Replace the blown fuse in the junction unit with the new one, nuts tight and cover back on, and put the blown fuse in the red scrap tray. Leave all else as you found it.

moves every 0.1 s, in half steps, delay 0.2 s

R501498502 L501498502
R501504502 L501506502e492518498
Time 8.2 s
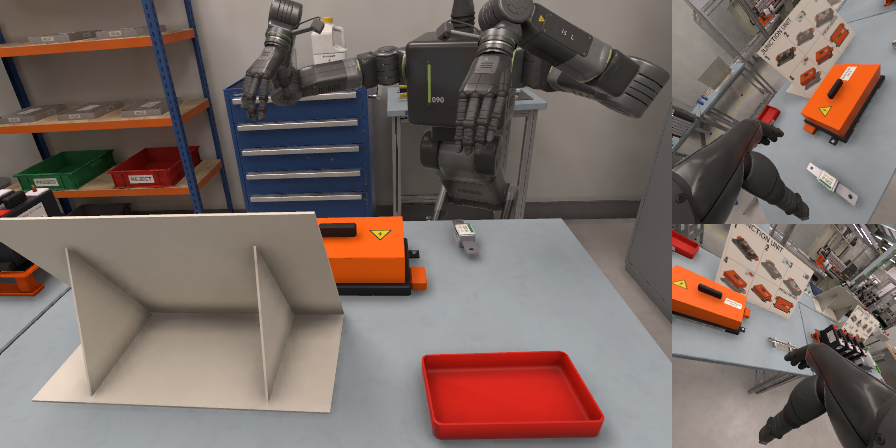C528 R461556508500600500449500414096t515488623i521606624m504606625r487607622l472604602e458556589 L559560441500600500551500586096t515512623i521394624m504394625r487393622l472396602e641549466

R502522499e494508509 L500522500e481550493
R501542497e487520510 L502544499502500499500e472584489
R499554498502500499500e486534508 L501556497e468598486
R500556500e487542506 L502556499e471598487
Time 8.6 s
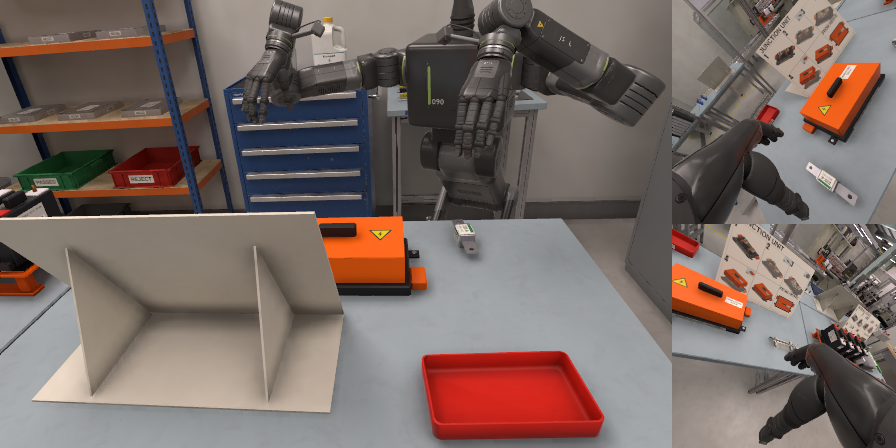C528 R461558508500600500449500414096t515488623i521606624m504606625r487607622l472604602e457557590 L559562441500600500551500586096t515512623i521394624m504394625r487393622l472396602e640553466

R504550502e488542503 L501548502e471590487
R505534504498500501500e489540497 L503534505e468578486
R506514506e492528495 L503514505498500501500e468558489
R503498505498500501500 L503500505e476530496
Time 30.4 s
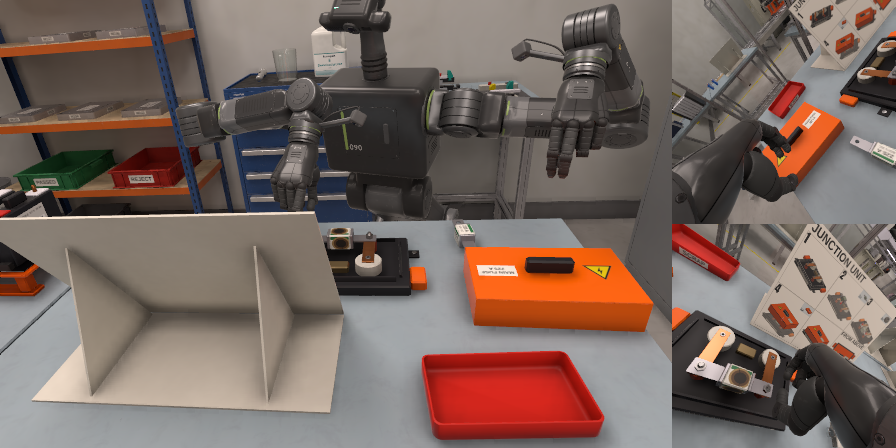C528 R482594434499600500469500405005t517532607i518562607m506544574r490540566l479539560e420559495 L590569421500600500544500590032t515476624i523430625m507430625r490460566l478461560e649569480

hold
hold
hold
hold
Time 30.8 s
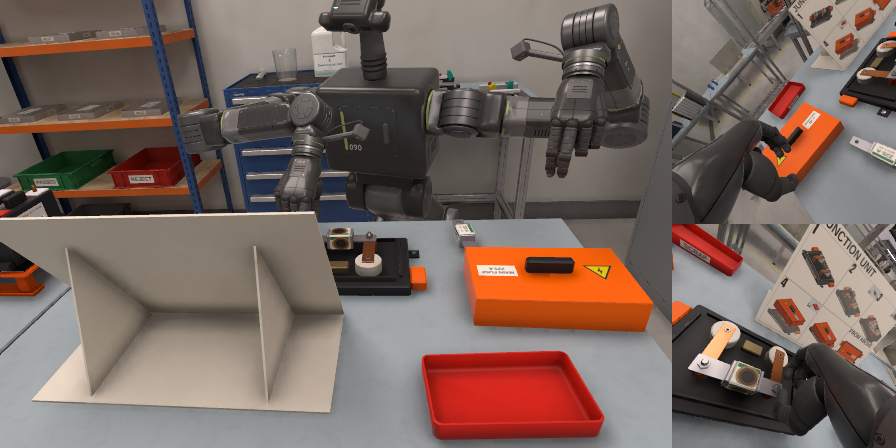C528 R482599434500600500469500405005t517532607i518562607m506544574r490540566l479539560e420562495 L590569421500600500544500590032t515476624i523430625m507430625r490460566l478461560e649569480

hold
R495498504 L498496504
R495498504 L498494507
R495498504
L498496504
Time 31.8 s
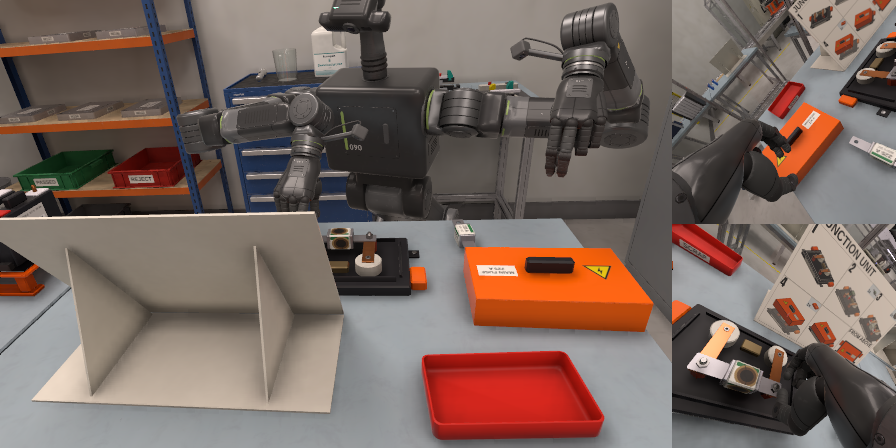C528 R482599434500600500469500405005t517532607i518562607m506544574r490540566l479539560e419562495 L590569422500600500544500590032t515476624i523430625m507430625r490460566l478461560e648569480

R497522502
R490512510
R486504515
R507500512
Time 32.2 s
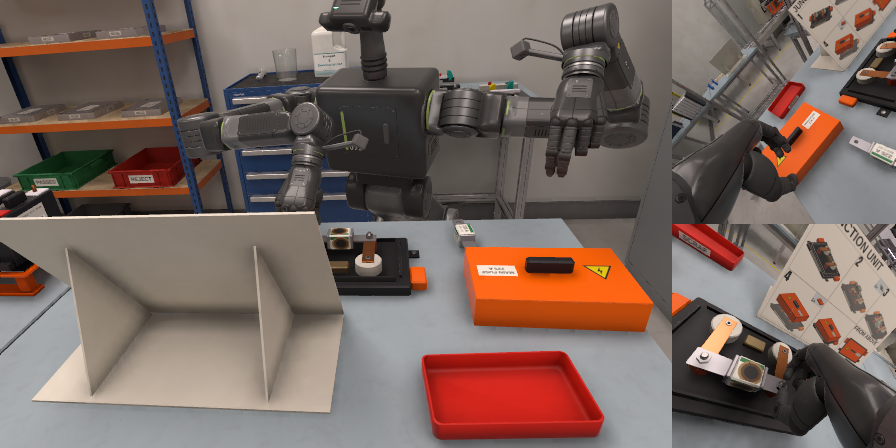C528 R482603434500600500469500405005t517532607i518562607m506544574r490540566l479539560e419565495 L590569422500600500544500590032t515476624i523430625m507430625r490460566l478461560e648569480

R531498502
R531498482
R509498471i500497499
R474498485i500497500
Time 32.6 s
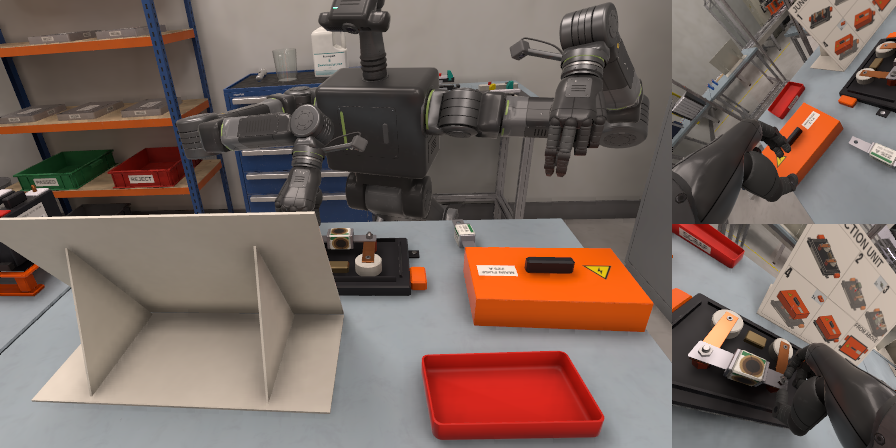C528 R482604435500600499469499405007t517532607i518565608m506544574r490540566l479539560e419565495 L589568422500600500544500590032t515476624i523430625m507430625r490460566l478461560e648569480

R455498506500500500500i500499500
R464498529
R483500537
R521500522t497502499
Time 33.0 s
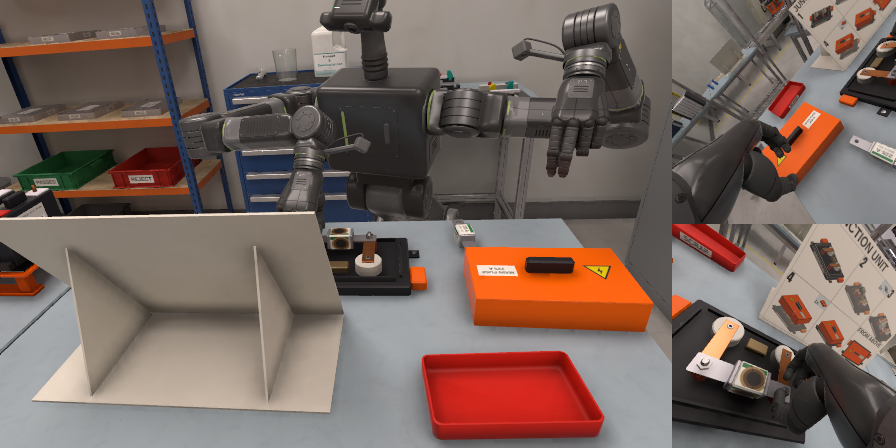C528 R482604432500600500470500405007t523530607i518562608m506543574r490540566l479539560e419565495 L590569422500600500544500590032t515476624i523430625m507430625r490460566l478461560e649569480

R543498498t499501499
R534496475
R513498468t501500500
R474498482
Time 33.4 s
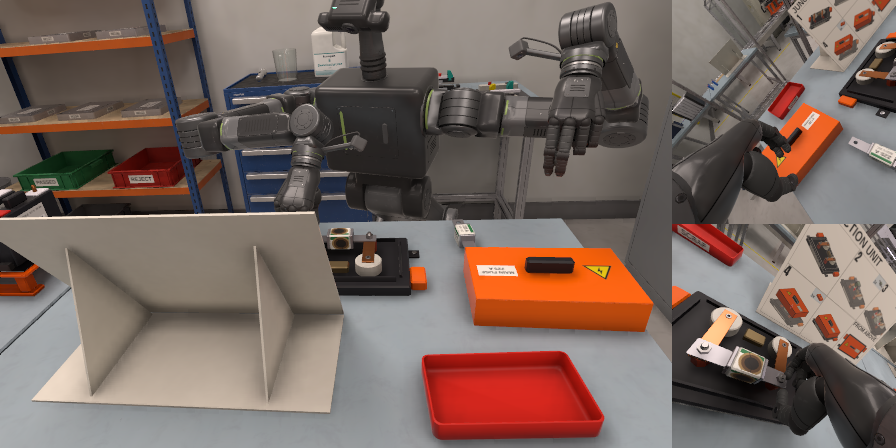C528 R481604436500600500468500405007t517532606i517564609m506544574r490540566l479539560e419565495 L589568422500600500544500590032t515476624i523430625m507430625r490460566l478461560e648569480

R455498506
R463498530
R485500536t495503499
R524500522
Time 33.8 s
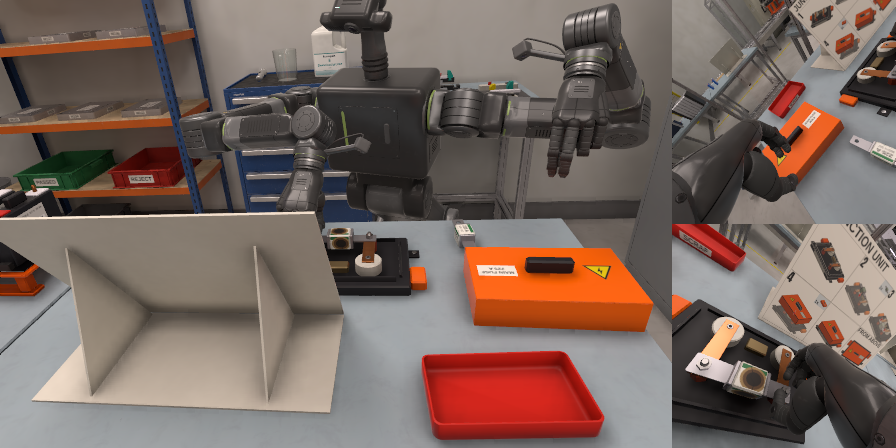C528 R482604432500600500470500405008t522529608i518562608m506544574r490540566l479539560e419564495 L590569422500600500544500590032t515476624i523430625m507430625r490460566l478461560e649569480

R544498499
R534498475
R512500469
R473498483i500497499e489510508
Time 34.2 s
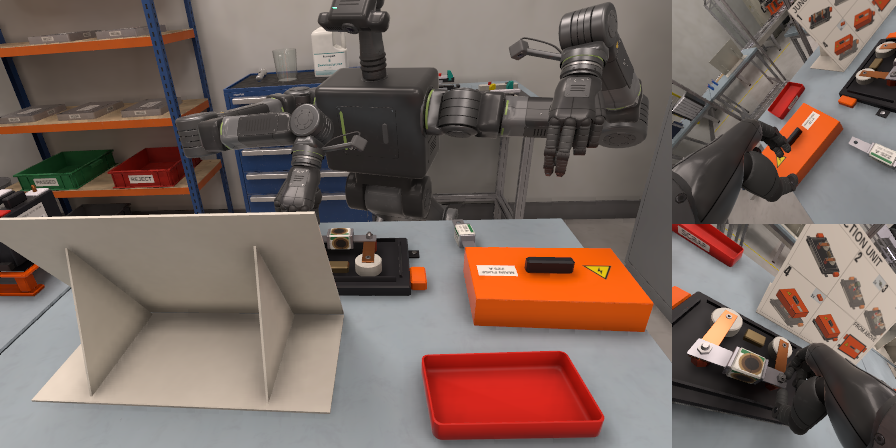C528 R482604436500600500468500405007t517532607i517565609m506544574r490540566l479539560e419564495 L589568422500600500544500590032t515476624i523430625m507430625r490460566l478461560e648569480

R453496507i500499500
R461498529
R486498535
R525498521
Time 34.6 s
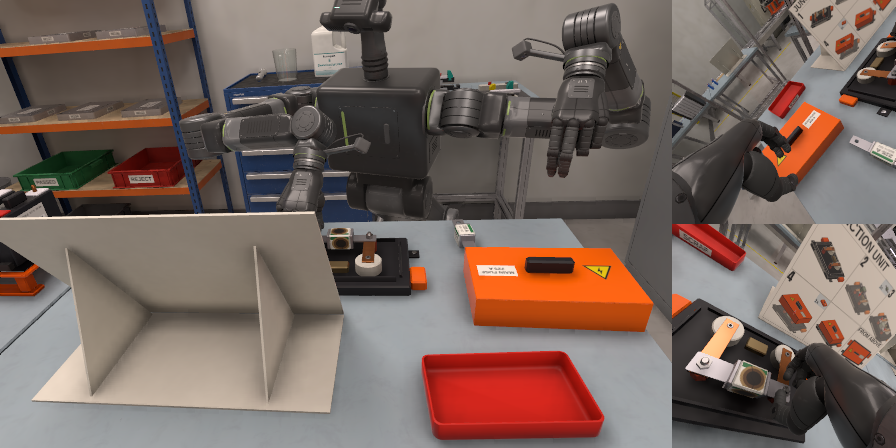C528 R481604432500600500470500405008t520530608i518561608m506543574r490540566l479539560e419565495 L590569422500600500544500590032t515476624i523430625m507430625r490460566l478461560e649569480

R546496498
R534498475
R510500470i501496498
R473498483
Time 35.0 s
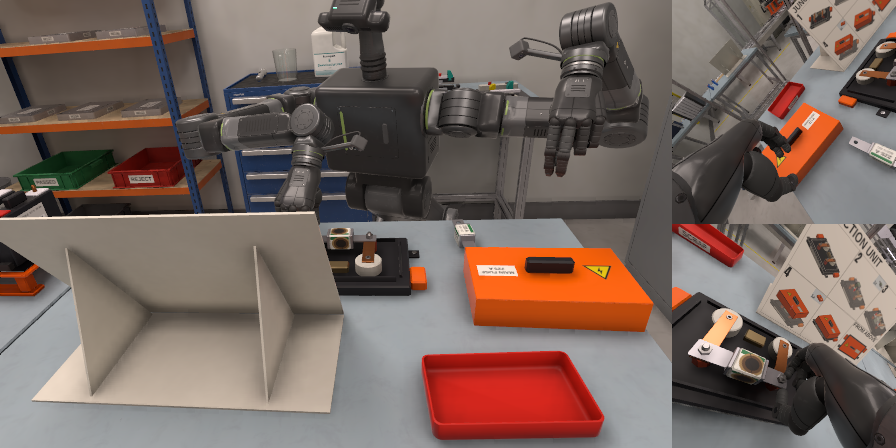C528 R482604436500600500468500405007t517532607i517565609m506544574r490540566l479539560e419565495 L589568422500600500544500590032t515476624i523430625m507430625r490460566l478461560e648569480

R452498503
R458498511
hold
Rt499504498
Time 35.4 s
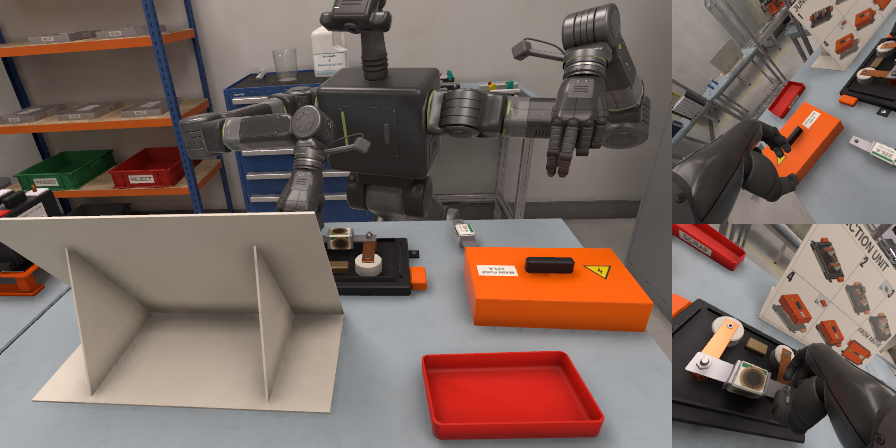C528 R481604432500600500470500405009t520529608i518562607m506544574r490540566l479539560e419565495 L590569422500600500544500590032t515476624i523430625m507430625r490460566l478461560e649569480

Rt500501499
hold
hold
R503498520
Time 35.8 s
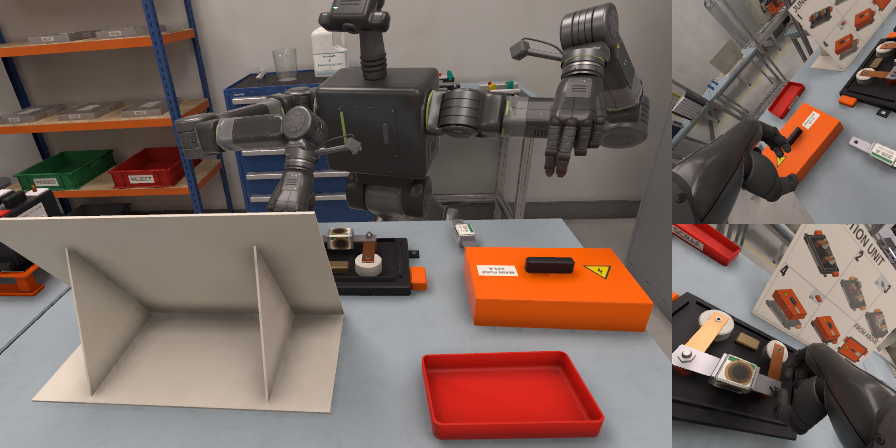C528 R478605433500600500469500405005t517533606i518562607m506544574r490540566l479539560e417565497 L590569422500600500544500590032t515476624i523430625m507430625r490460566l478461560e648569480

R512498533t501499501
R531498525
R543496501
R532498476i500499500
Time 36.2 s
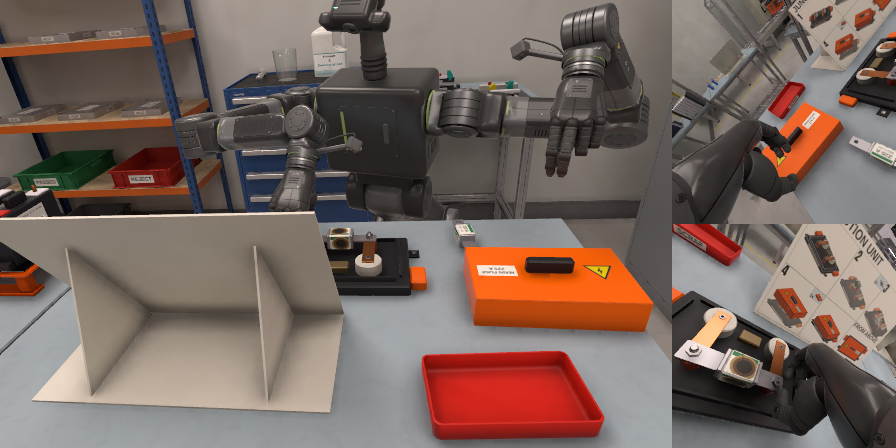C528 R479605436500600500469500405005t517532606i518562607m506544574r490540566l479539560e417565497 L590569422500600500544500590032t515476624i523430625m507430625r490460566l478461560e648569480

R509498468i501495499
R473498483
R455498506t500501500i500499500
R464500529
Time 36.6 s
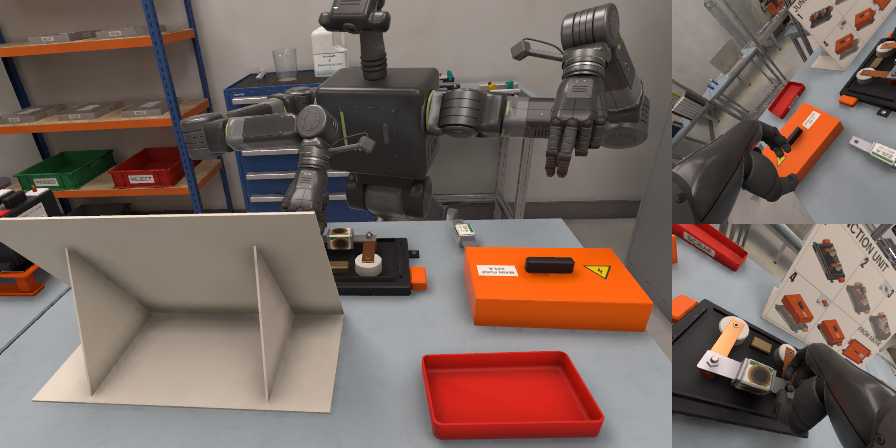C528 R484604432500600500469500405006t518532607i518562608m506544574r490540566l479539560e422564493 L590569422500600500544500590032t515476624i523430625m507430625r490460566l478461560e648569480

R486500535t497504499
R524500522t498502499
R543498498
R534498475t500500499
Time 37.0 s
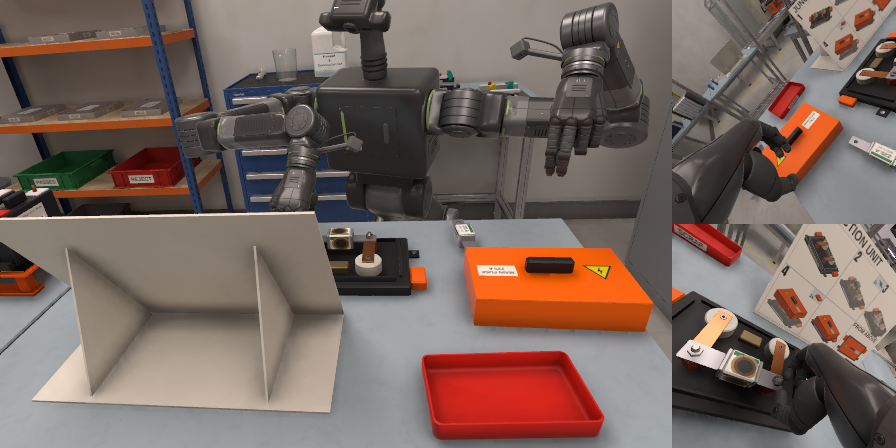C528 R479604436500600500469500405006t518532607i518561608m506544574r490540566l479539560e417565497 L589568422500600500544500590032t515476624i523430625m507430625r490460566l478461560e648569480

R512500469i501496498
R473498483
R455496506
R464498529t499501500
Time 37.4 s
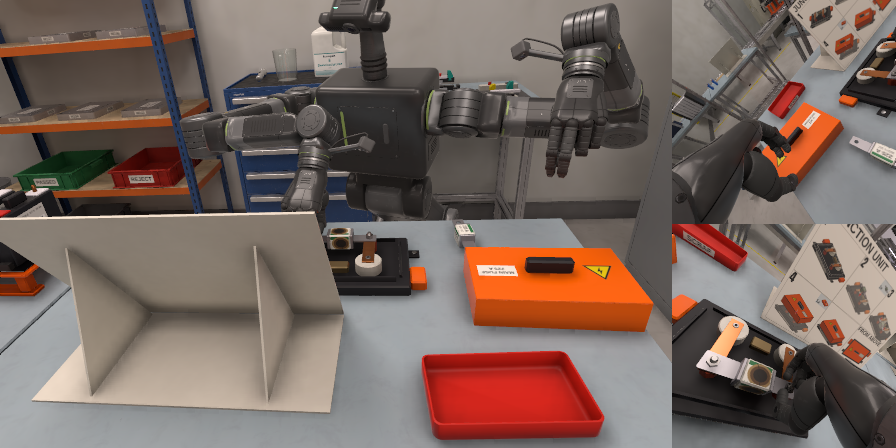C528 R484604432500600500469500405005t517533606i518562608m506544574r490540566l479539560e422564493 L590569422500600500544500590032t515476624i523430625m507430625r490460566l478461560e648569480

R486500535
R524500522
R544498499e534504472
R534496475
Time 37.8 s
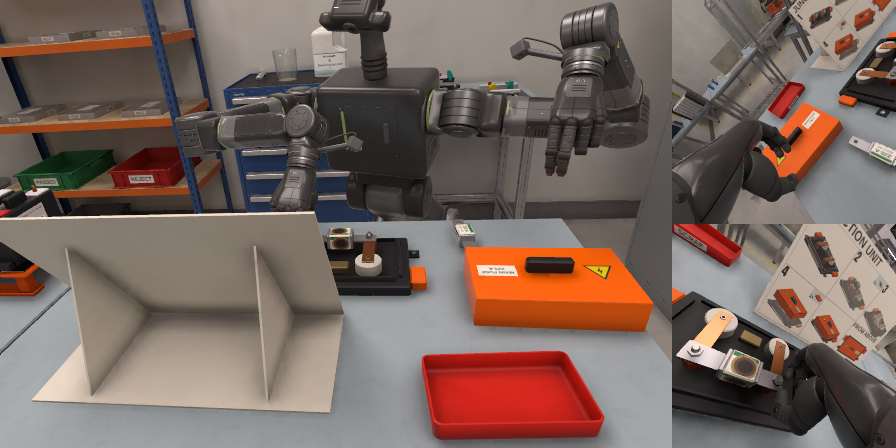C528 R479604436500600500469500405006t518532606i518561607m506544574r490540566l479539560e417564497 L589568422500600500544500590032t515476624i523430625m507430625r490460566l478461560e648569480

R510498470
R473498483
R454498504
R463498527
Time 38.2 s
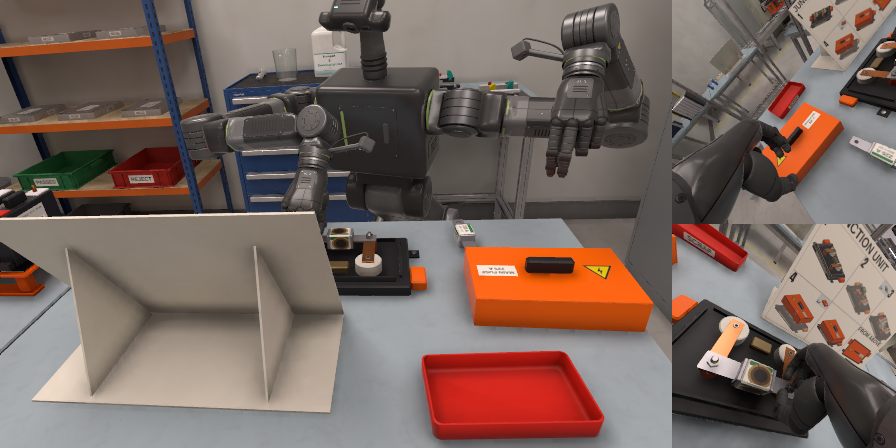C528 R484604432499600500469500405005t517532606i518562608m506544574r490540566l479539560e422565493 L590569422500600500544500590032t515476624i523430625m507430625r490460566l478461560e649569480

R486498535
R524498522
R544498499
R534498475i500499500
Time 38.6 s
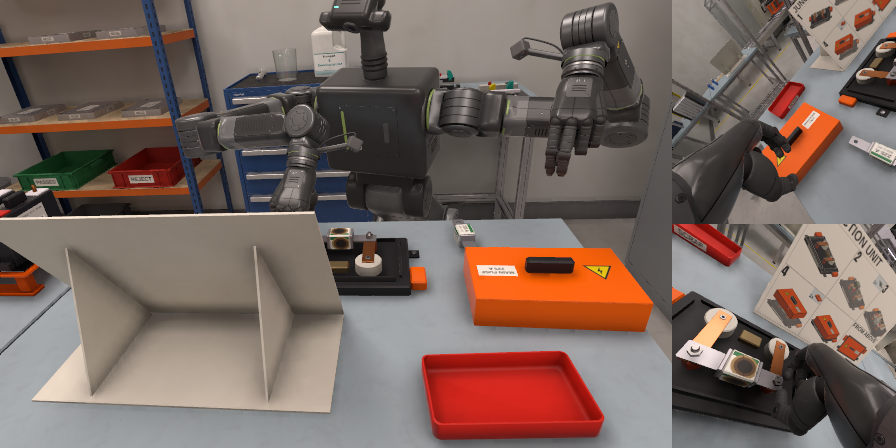C528 R479604436500600500469500405005t518532606i518561607m506544574r490540566l479539560e417565497 L589568422500600500544500590032t515476624i523430625m507430625r490460566l478461560e649569480

R512498469
R473496483
R455498506
R464498529
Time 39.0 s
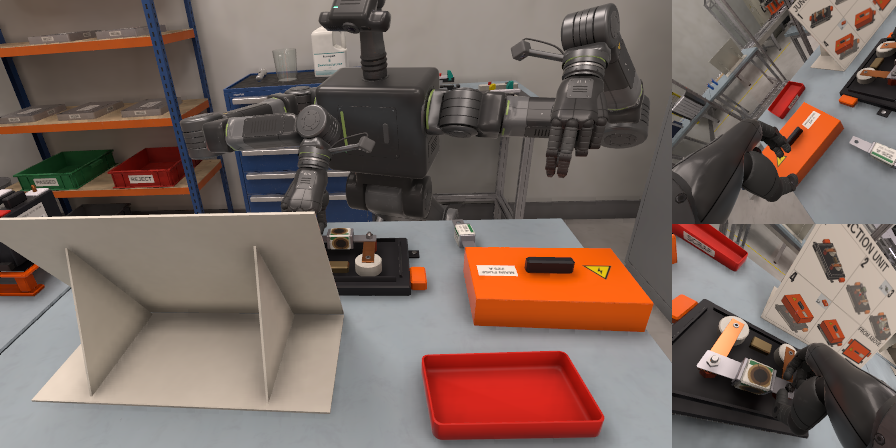C528 R484604433500600500469500405006t518532606i518562608m506544574r490540566l479539560e422564493 L590569422500600500544500590032t515476624i523430625m507430625r490460566l478461560e649569480

R486500535
R523500521
R544498502
R540496493
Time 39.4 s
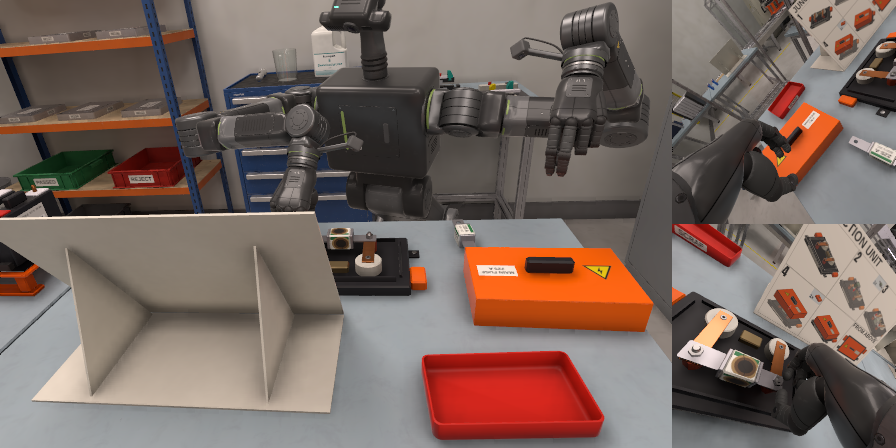C528 R479604436500600500469500405006t518532606i518562608m506544574r490540566l479539560e417565497 L589568422500600500544500590032t515476624i523430625m507430625r490460566l478461560e649569480

hold
Ri501496498
hold
hold
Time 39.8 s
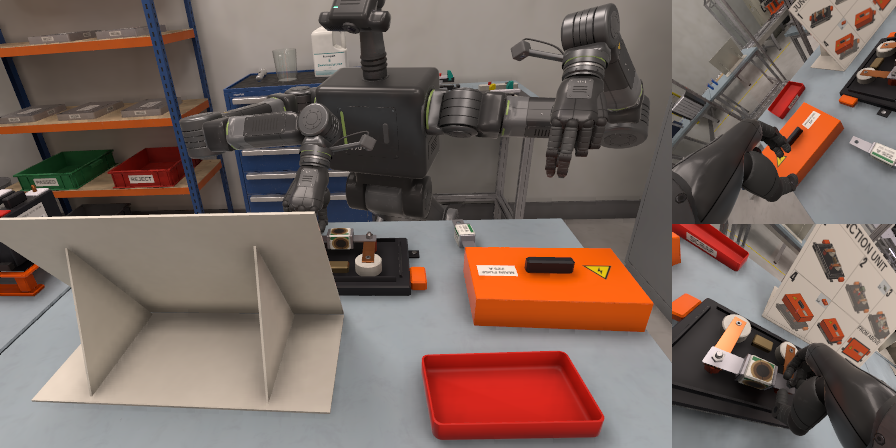C528 R485604435500600500469500405006t518532606i518562608m506544574r490540566l479539560e421564493 L590569421500600500544500590032t515476624i523430625m507430625r490460566l478461560e649569480

Ri499500500
R497500500
R492498486
R484498472
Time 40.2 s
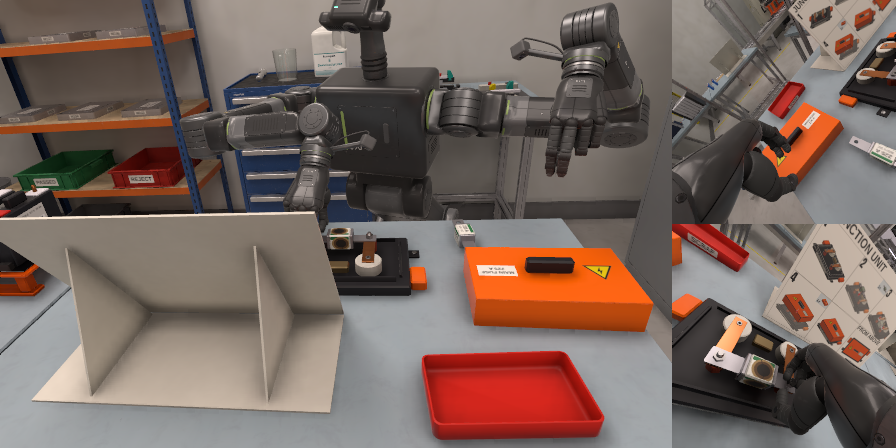C528 R485604435500600500469500405005t517533606i518561607m506544574r490540566l479539560e421564494 L590569422500600500544500590032t515476624i523430625m507430625r490460566l478461560e649569480

R469498481
R458498504
R466498528
R488498534
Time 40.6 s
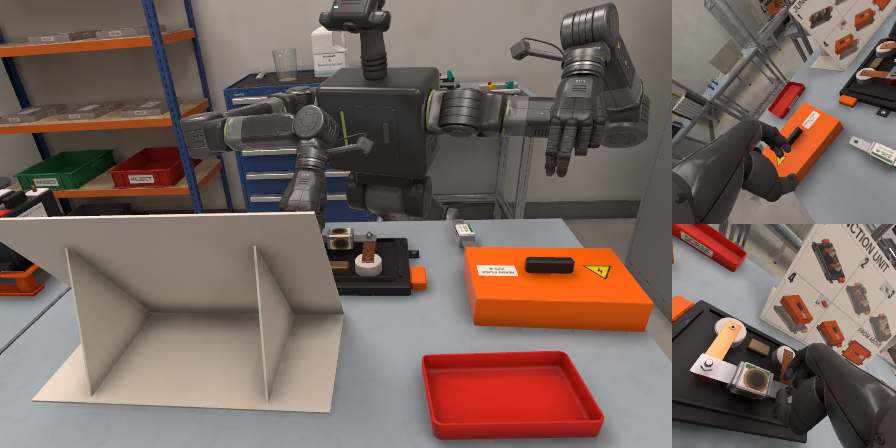C528 R483604432500600500470500405006t519531607i518562608m506544574r490540566l479539560e421564494 L590569422500600500544500590032t515476624i523430625m507430625r490460566l478461560e649569480

R524500522
R542498499e534504472
R532496476i500499500
R512498469
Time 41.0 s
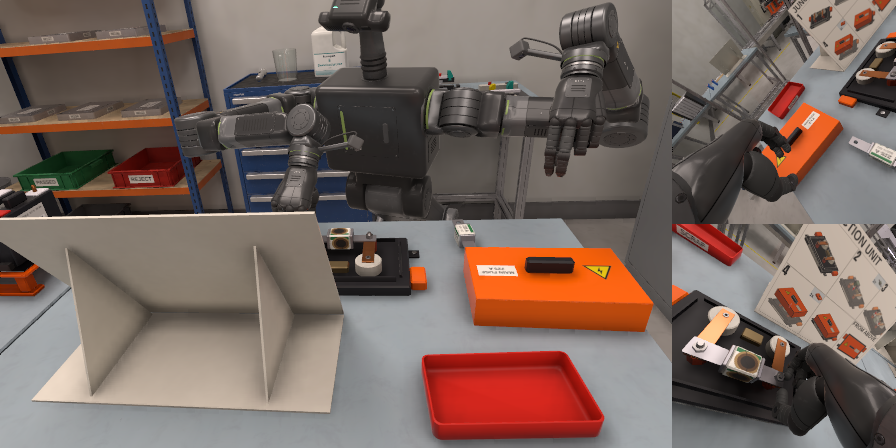C528 R479604436500600500469500405005t518532606i518562608m506544574r490540566l479539560e418564497 L589568422500600500544500590032t515476624i523430625m507430625r490460566l478461560e648569480

R474498482
R455498506
R464498529
R485498536t496502499
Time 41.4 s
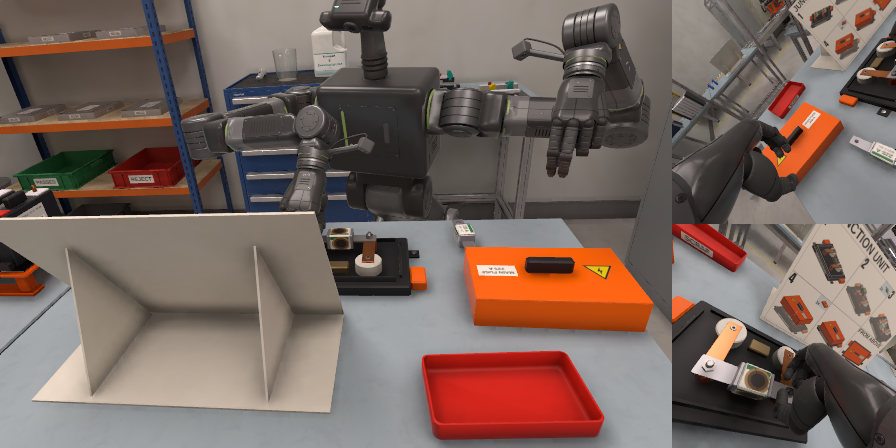C528 R484604432499600500469500405005t518532606i518562608m506543574r490540566l479539560e421565494 L590569422500600500544500590032t515476624i523430625m507430625r490460566l478461560e649569480

R523498521t498502499
R543498498
R534498475
R510498470t501500500
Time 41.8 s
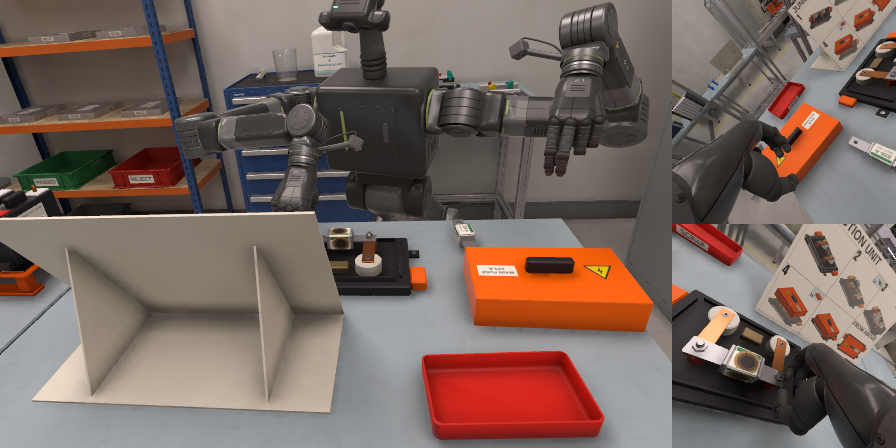C528 R480604437500600500469500405006t517532606i518562608m506543574r490540566l479539560e418565497 L589568422500600500544500590032t515476624i523430625m507430625r490460566l478461560e649569480

R473496483
R453498507
R464498529
R486498535t496503499
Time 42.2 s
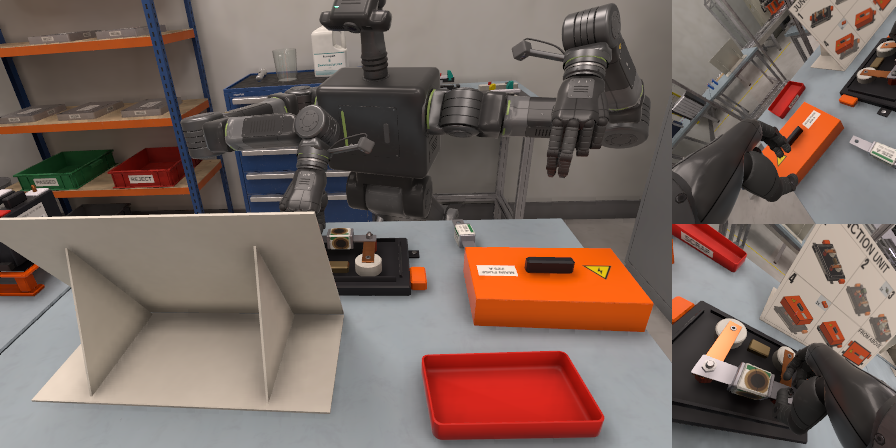C528 R483604431500600500469500405006t519532607i518562608m506543574r490540566l479539560e421564494 L590569422500600500544500590032t515476624i523430625m507430625r490460566l478461560e649569480

R525498521t498502499
R544498499
R532498476
R510498470
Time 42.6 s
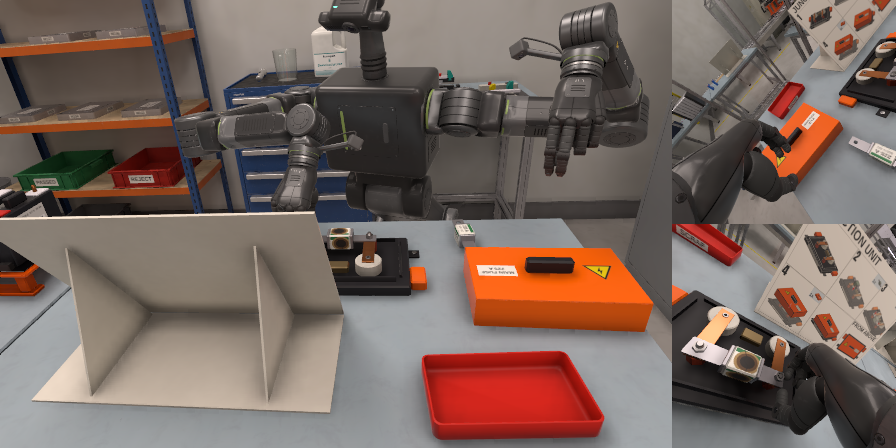C528 R480604437500600500469500405006t517532606i518562608m506543574r490540566l479539560e418564497 L589568422500600500544500590032t515476624i523430625m507430625r490460566l478461560e649569480

R473498483
R454498504
R463498527t500501500
R486498535t497503499
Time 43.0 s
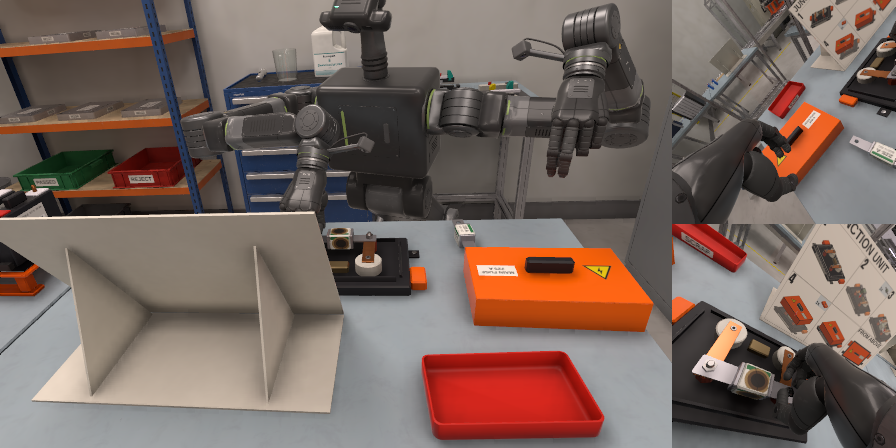C528 R483604432500600500469500405006t518532606i518562608m506543574r490540566l479539560e421564494 L590569422500600500544500590032t515476624i523430625m507430625r490460566l478461560e649569480

R524500522
R543500501
R526498488
R500498490t501500500
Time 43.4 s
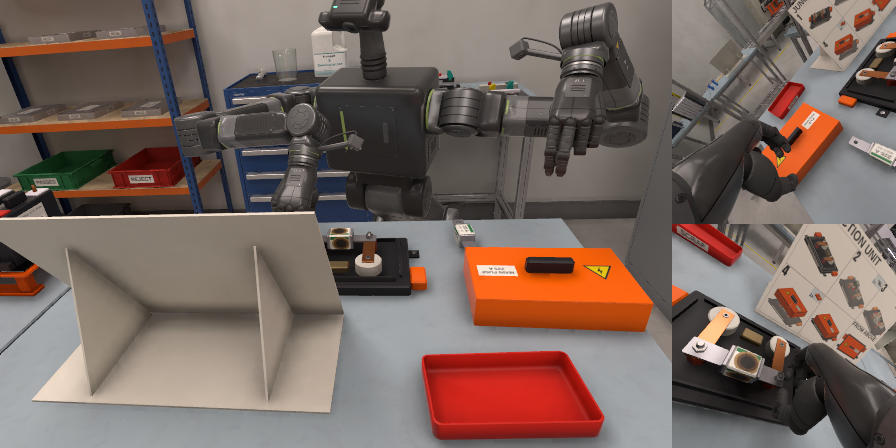C528 R480604437500600500469500405005t517533606i518562608m506543574r490540566l479539560e417564497 L589568422500600500544500590032t515476624i523430625m507430625r490460566l478461560e649569480

R479496495i501497498
Ri500498499
Ri500499500
Ri500500501
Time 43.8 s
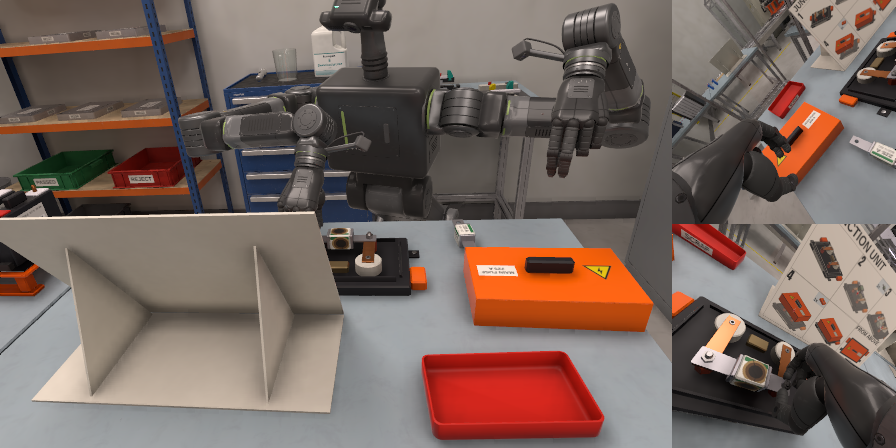C528 R482604434499600500469500405005t518533606i518562608m506543574r490540566l479539560e419564495 L590569422500600500544500590032t515476624i523430625m507430625r490460566l478461560e649569480

hold
hold
hold
Rt500498500i500502499
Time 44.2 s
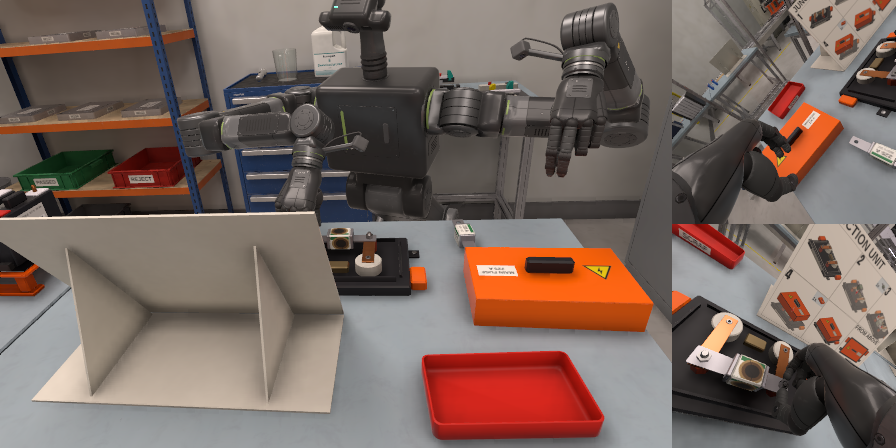C528 R482604434500600500469500405005t518533606i518561608m506543574r490540566l479539560e419564495 L590569422500600500544500590032t515476624i523430625m507430625r490460566l478461560e649569480

hold
R500498503500492500500e498510501
R500498503500480500500
R498498501500478500500t500505500i500496500
R498496501499486498500
Ri500496500
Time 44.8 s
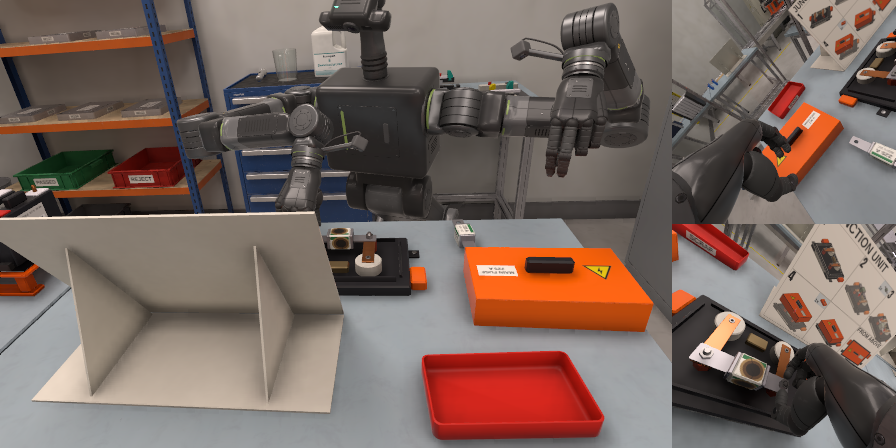C528 R482604434499600500475500403008t518531606i518563607m506544574r490540566l479539560e418565496 L590569422500600500544500590032t515476624i523430625m507430625r490460566l478461560e649569480

Rt500497500i501495500
Rt500499499i500498499r500500499l500500499
Rt500503498i500497498m500500497r500500497l501500497 L500498503
Rt501506497i501495497
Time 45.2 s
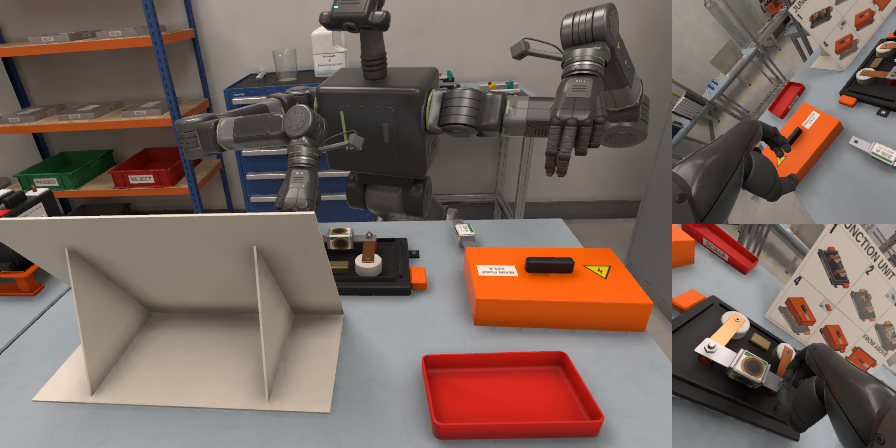C528 R482604434500600500481500402003t518534607i518559608m506544574r490540566l479539560e417566497 L590569422500600500544500590032t515476624i523430625m507430625r490460566l478461560e649569480

Rm500500497r500500497l501501497
R500498503500492500500t500506498i501494498m500500497r500500497l501500497
R500496503500476500500i501494497m500500497r500500497l500500498
R500494503500464500500i501493497m500500497r500500497l500500498
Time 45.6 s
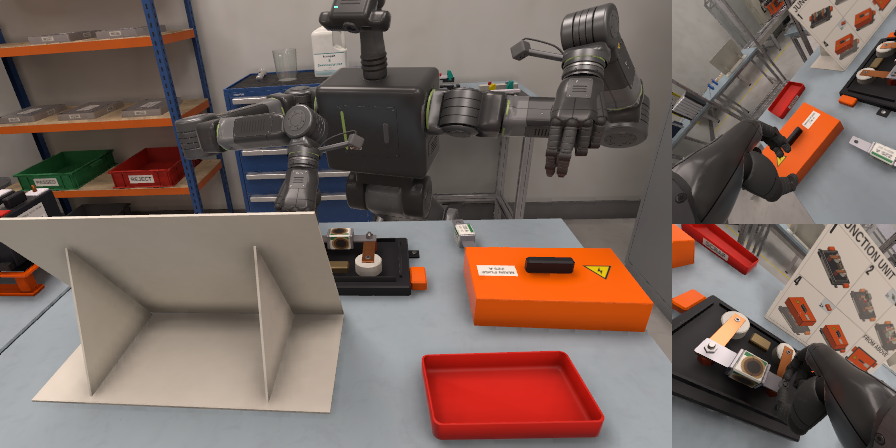C528 R481604434500600500480500402002t518535605i519558607m506544571r490540564l479539557e417566497 L590569422500600500544500590032t515476624i523430625m507430625r490460566l478461560e649569480

R498494501500458500500m500500497r500500497l500500498
R498496501500458500500t501506497m500500497l500501498
R500496503500460500500
R500496503499462498500m500500497r500501498l500501498
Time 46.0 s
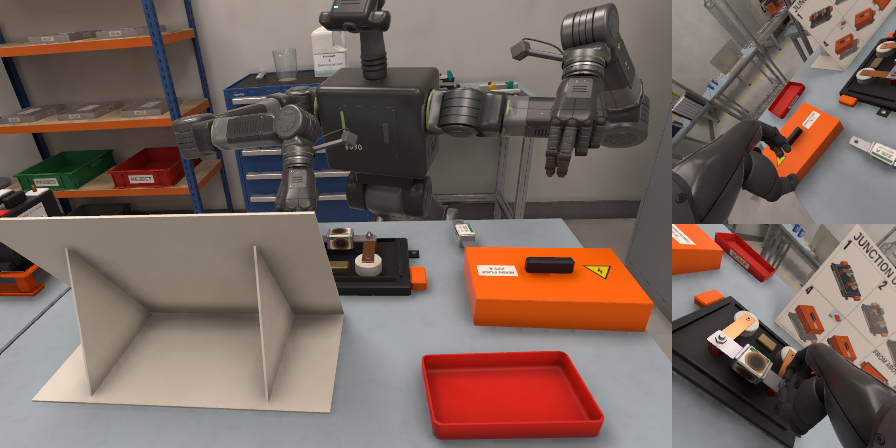C528 R482604434500600500501500400001t517535606i518558607m506544567r491540559l479539554e414566500 L590569422500600500544500590032t515476624i523430625m507430625r490460566l478461560e649569480

R501496502499466498500
R498498501499472498500
R500498503500480500500m500501499r499501499l500501499
R500498503500488500500
